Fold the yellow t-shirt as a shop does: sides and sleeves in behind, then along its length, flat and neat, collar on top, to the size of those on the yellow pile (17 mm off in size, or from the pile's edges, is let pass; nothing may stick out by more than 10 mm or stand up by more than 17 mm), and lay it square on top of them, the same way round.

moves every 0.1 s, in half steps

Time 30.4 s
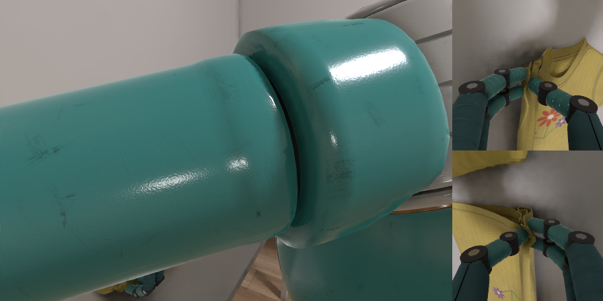C522 R503609431463591520580542458000t500493643i512507645m488507645e566529476 L459609347463591520420458542001t500508643i512491645m488490645e450530273

R516508492 L514510493
R514510493501500502500 L514510493501500502500
R512510494 L514508493
R512508494501500502500 L514508493501500502500
R512506494 L512506494
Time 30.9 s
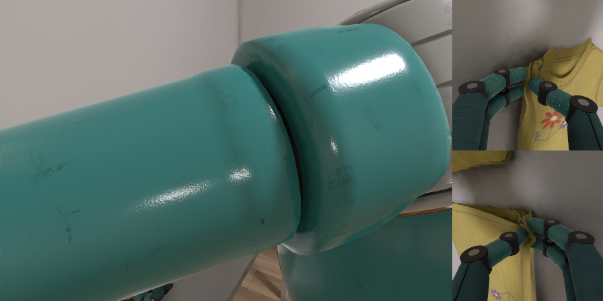C522 R506611429462590520580543458000t500493643i512507645m488507645e567532475 L462611346461590521420456542001t500508643i512491645m488490645e450533272

R512506494 L512506496
R509506495 L510506497
R508506498 L507504496
R506504499
hold
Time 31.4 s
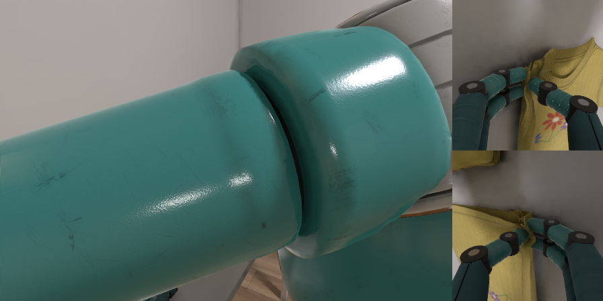C522 R508613428462590520580544458000t500493643i512507645m488507645e568534475 L464612345461590521420456542001t500508643i512491645m488490645e451535272

L500500500
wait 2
R504498498498500496500t500517491 L505500497498500496500t500483491
R509496495495500491500t500511494i500492496m500492496e492484502 L509500495495500491500t500490495i500508497m500508497e496486505
R511498494494500488500t500497500i500503500m500504500 L509498495494500488500t500502500i500497500m500498500
R510498493493500486500t500492502i500507502m500507502 L509500495493500486500t500509502i500492501m500493501
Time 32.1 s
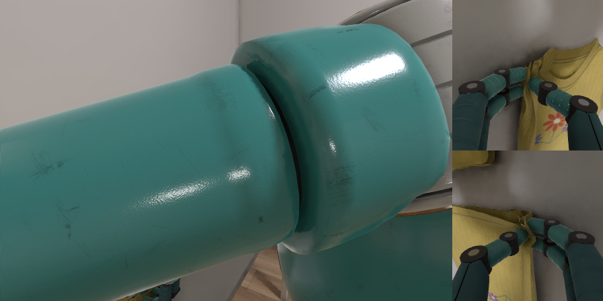C522 R510612427465592519581539457000t500493643i512507645m488507645e567531476 L466612344465592519419461543001t500509643i512491645m488490645e450533273

R510498493493500486500t500484502i500514502m500515502 L510500493493500486500t500514503i500487502m500488502
R510498493493500486500t500489502i500509502m500509502 L511498494493500486500i500491502m500492502
R511500494493500486500t500489501i500510501m500511501 L511498494493502486500t500510501i500492501m500492501
R511500494493500486500t500497500i500503500m500503500 L512500494493500486500t500504500i500496500m500497500
R511500494493500486500t500495500i500506500m500506500 L512500494493500486500t500504500i500495500m500495500
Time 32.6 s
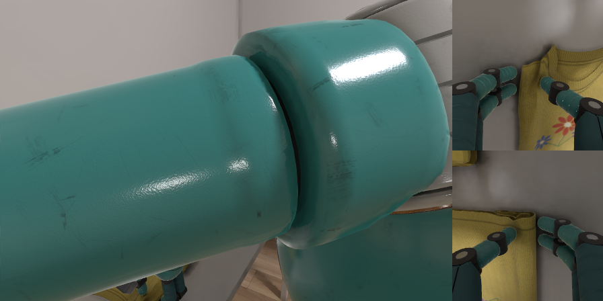C522 R513612425479597511586524455026t500477646i512521647m488521647e566529476 L469612342479597511414476545028t500524646i512479647m488478647e450530273

R511500494493500486500i500503500m500503500 L512500494493500486500
R513498495492500484500t500495500i500506500m500505500 L512500494492500484500t500504500i500496500m500495500
R515496494493500486500t500497500i500503500 L512500494493500486500i500497500
R514496493493500486500t500496500i500505500m500505500 L512496494494500488500t500504500i500496500m500496500
R512496494494500488500 L514494493494500488500
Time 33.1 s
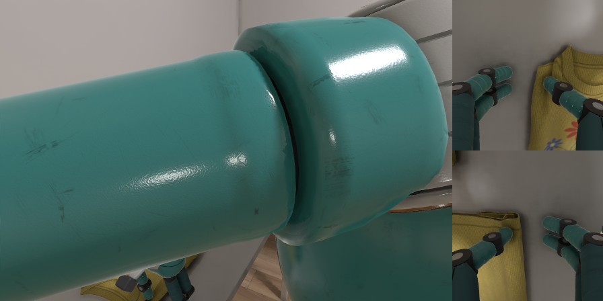C522 R517612424492600504588509454037t500472646i512526647m488526647e565527476 L473612340492600504412491547038t500528646i512473647m488473647e449528273

R509494495495500491500t500496500i500504500m500504500 L511494494494500489500t500503500i500497500m500497500
R505494497496500493500e496488500 L505494497496500493500t500503500i500497500m500497500
R504492498497500495500t500497500i500502500m500502500e496488500 L503492496497500495500i500497500
R504490498498500496500t500498500i500502500m500502500e498490501 L501490497t500502500i500497500m500497500
R504490498t500498500 L502488499499500498500
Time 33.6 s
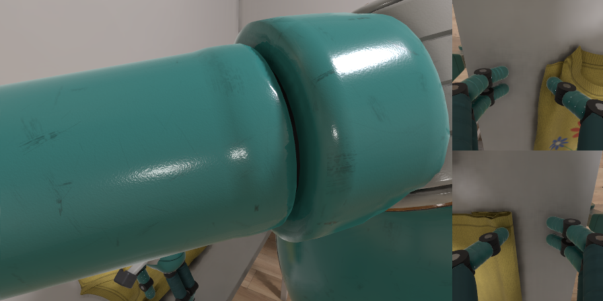C522 R519610422499600501589502454045t500468646i512530647m488530647e564524476 L475610339498600501412498547046t500532646i512469647m488469647e449526273

R502488499499500498500t500498500i500502500m500502500 L503486501499500498500t500502500i500498500e496484505
R502484499 L501484502499500498500e497482504
R502484499499500498500i500502500 L502484499m500499500
R500482500 L502484499
R502486499 L502486499499500498500
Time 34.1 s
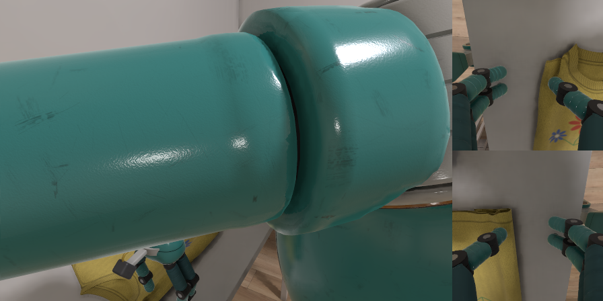C522 R519606422500600500589500453049t500466646i512533647m488532647e564521476 L475606339499600501412499547049t500534646i512468647m488468647e449523273

R500492500
hold
L500500500
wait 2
R495498503 L497498506
R487496505 L491494514
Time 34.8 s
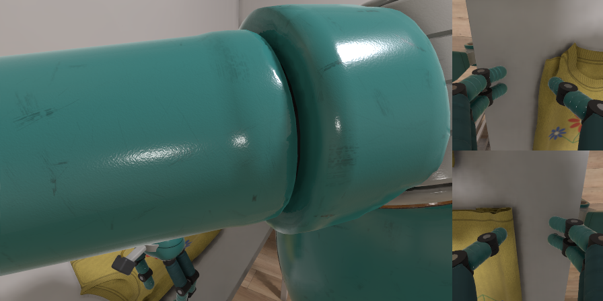C522 R519604422500600500589500454049t500466646i512533647m488532647e564521476 L475605339500600500412500547049t500534646i512468647m488467647e449522274

R478492509 L483490515
R473488514499500498500t500499500m500501500 L478490514
R468488517 L470490516
R464490518 L466490517t500499500i500501500m500501500
R462494522 L461492520499500498500
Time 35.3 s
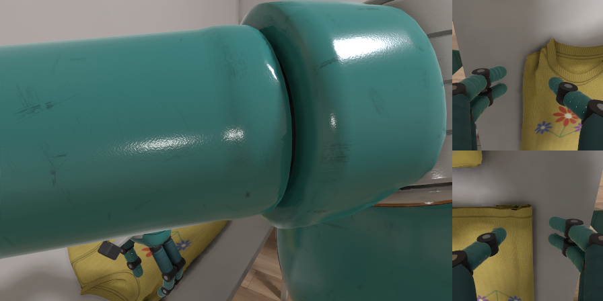C522 R511602426501600500588499453050t500466646i512533647m488533647e562519476 L468602344500600500412500547049t500534646i512468647m488468647e448520276

R458496524 L456494523
R454496524 L452498525
R450496526 L449500528t500499500i500501500
R449500527499500498500e473496491 L449502527500500500500
R444502527t500499500i500501500m500501500 L446502526t500498500m500502500
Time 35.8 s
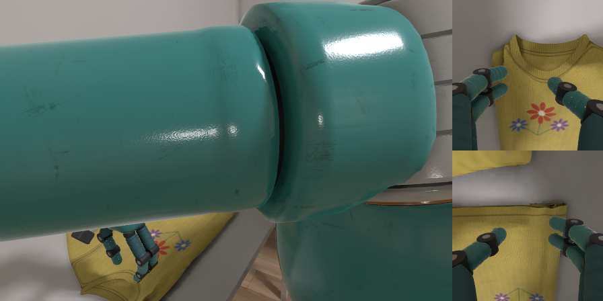C522 R500601432501600499588499453050t500466646i512533647m488533647e556519474 L457601350501600500412501547047t500533646i512468647m488468647e447520280

R446504526 L446504526t500499500i500501500m500501500e496498527
R450504526 L448504527500500500500t500498500m500502500
R453506527 L450504526t500499500i500501500
R454508524500500500500t500499500i500501500m500501500 L454508524500500500500i500501500
R457512522 L459512521
